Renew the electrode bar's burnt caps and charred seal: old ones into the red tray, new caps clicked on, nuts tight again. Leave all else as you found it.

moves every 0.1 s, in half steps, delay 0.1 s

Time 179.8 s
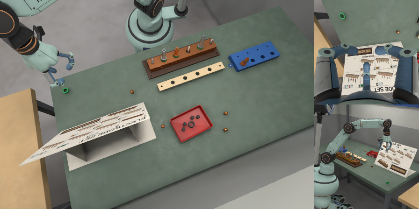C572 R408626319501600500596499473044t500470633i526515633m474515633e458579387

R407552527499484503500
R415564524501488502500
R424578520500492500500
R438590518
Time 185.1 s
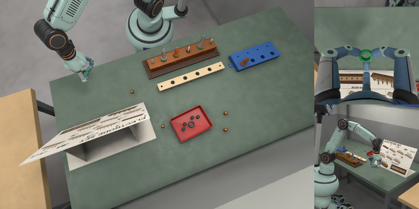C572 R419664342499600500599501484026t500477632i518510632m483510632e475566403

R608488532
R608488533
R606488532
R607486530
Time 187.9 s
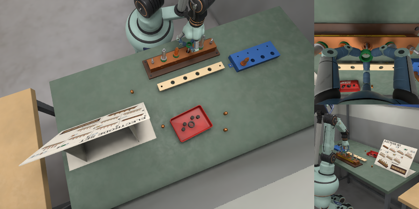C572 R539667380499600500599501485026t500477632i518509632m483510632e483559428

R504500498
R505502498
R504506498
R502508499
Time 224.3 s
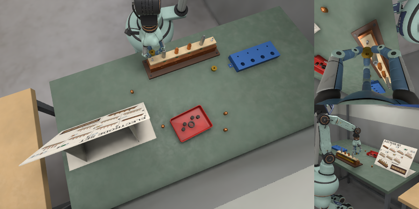C572 R492655362500600501557499582024t500481646i519510646m483510646e490559441

R500528500
R500516500
hold
hold
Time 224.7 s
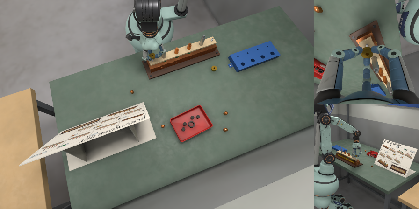C572 R492661361500600501557499582024t500481646i519510646m483510646e490558439

hold
R501500502
R501502502
R500504500
R500508500
R500512500
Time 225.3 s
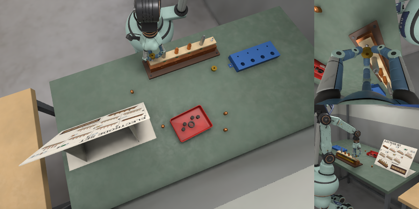C572 R492661362500600501557499582024t500481646i519510646m483510646e490558439

R500512500i484494493m514494494
R498510501
R500508500
R500504500
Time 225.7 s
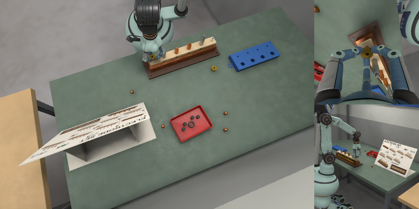C572 R492664362500600501557499582024t500481646i518511646m483510647e490558437

hold
R500500500
hold
Rt500509496i483493491m517493492
R500504500t500510496i482492491
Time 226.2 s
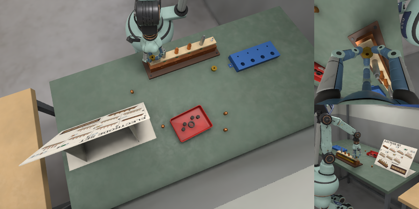C572 R492664362500600501557499582024t500481645i518511646m483510647e490558437

R500510500m518492491
R500512500i482492491
R500510500502506499500
R498504501503544497500
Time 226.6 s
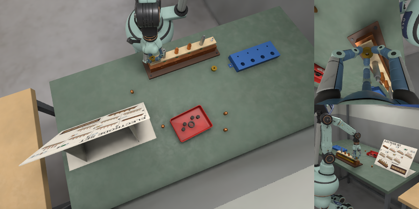C572 R492666362500600501559499581023t500481646i518510646m483510647e490559436

R496500502505586491500
R496500502509606490500
R498500501511608491500
R498500501511608495500
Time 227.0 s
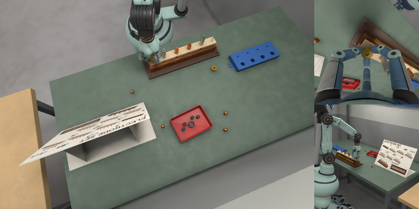C572 R491666362508600504597491521024t500481646i518510646m483510647e491559434

R501500502510608502500
R501500502511606504500
R500500500510606502500
R502500499510606502500
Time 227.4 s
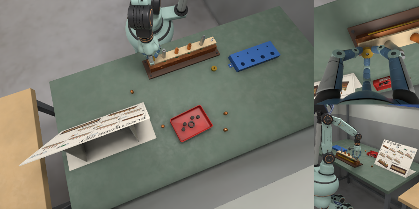C572 R491666362509600503582494443024t500481646i519510646m484511646e492559434

R502500499512608503500
R502500499512606503500
R502500499510606502500i480493490m516492492
R502500499510606502500
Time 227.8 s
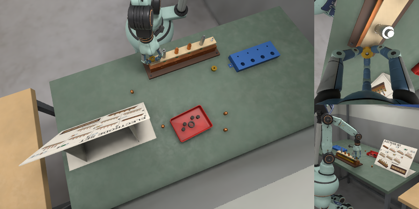C572 R491666362509600504525502403024t500481646i519510646m484510646e492559434

R502500499510608502500
R501500497511606504500
R501500497511608504500
R499500498510606502500
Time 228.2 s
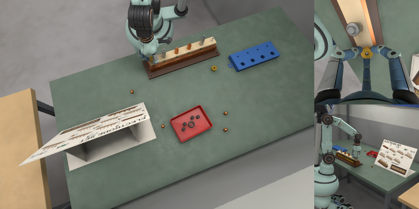C572 R491666362509600504438509422023t500480646i518509646m484510646e491559434

R499500498510606502500t500512494i481495491
R499500498510606502500
R499500498511606504500
R499500498511606504500
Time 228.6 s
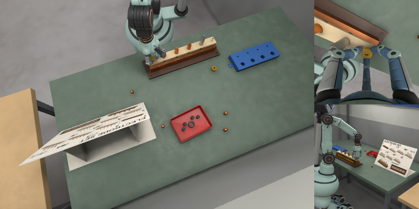C572 R492666362509600504401509493023t500480646i518510646m483509646e492559434

R499500498510606502500t500509496i486496494m512495495
R499500498510606502500t500503499i496498498m505498498
R498500501510592502500t500499500i501500500m500500499
R498494501503512501500t500496500i503501500m498501499
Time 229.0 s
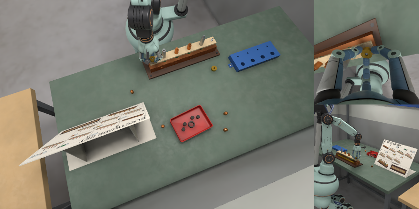C572 R491666362510599504423505564026t500479647i518510645m481510647e492559434

R500488500493428499500t500496499i504502500m498502499
R500484500489390496500t500497500i503502500
R500486500489384496500i501501500m499501500
R500494500487382495500m498501500
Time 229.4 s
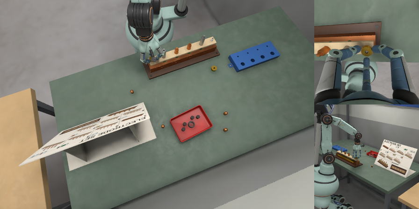C572 R491664362509599504401509511032t500475646i521512645m480512646e492559435

R500500500489384494500i500501501
R500500500489382496500i501501501
R500500500489384496500
R500500500489386496500
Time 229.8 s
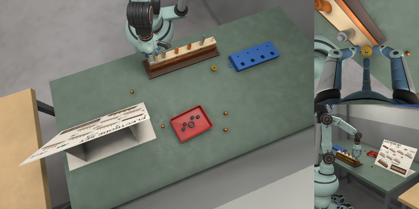C572 R491663362509599504430510429035t500475647i522513646m478512646e492559435

R500500500488384497500
R500500500488382497500
R500500500489382496500
R500500500489386496500
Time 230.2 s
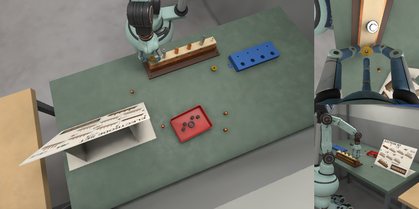C572 R491663362509599504522502402035t500475647i522513646m478512646e492559435

R500500500489384496500
R500500500489384496500
R500500500488382497500
R500500500488384497500
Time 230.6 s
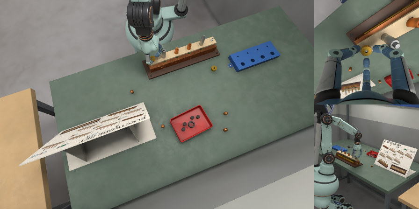C572 R491663362509599504584494446035t500475647i522513646m478512646e492559435

R500502500489386496500
R500508500489384496500
R500514500489384496500t500505500i496498500m504498500
R500516500488382497500
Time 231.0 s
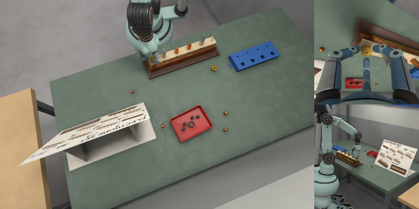C572 R491665362509599504590490542033t500476647i521512646m479512646e492559434

R500514500489400496500t500505500i496498500
R500508500497480499500t500505500i496497500m501500500
R500502500505570502500t500501500i496497500m499501500
R500500500511610504500t500503498i496498498m504497498
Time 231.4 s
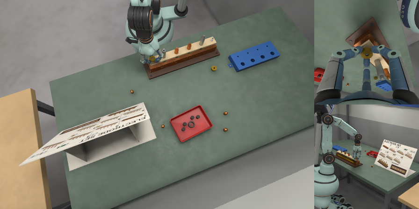C572 R491667362509599504583490555027t500480647i519510647m481512647e492559434

R500500500512614503500t500508496i489495494m510493495
R502500499512618503500t500514494i483492491m516490492
R500500500511616504500i483492491
R500498500511616504500t500513494
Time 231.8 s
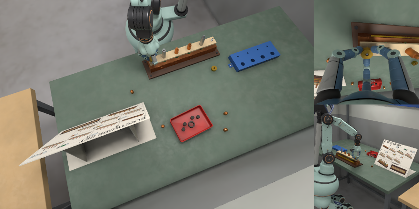C572 R491667362509599504595492470024t500481646i518510646m483511645e492559434

R500498500512616503500i483492491
R500500500512618503500
R500500500512616503500
R500498500512616503500
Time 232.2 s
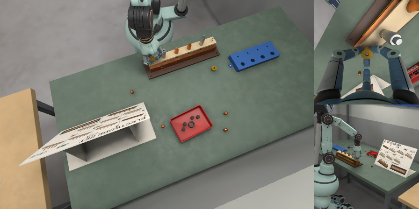C572 R491667362509599504537500407024t500481646i518509646m483510645e492559434

R499498498512616503500
R499498498512616503500i482493491m513492494
R500500500512618503500
R500500500511616504500
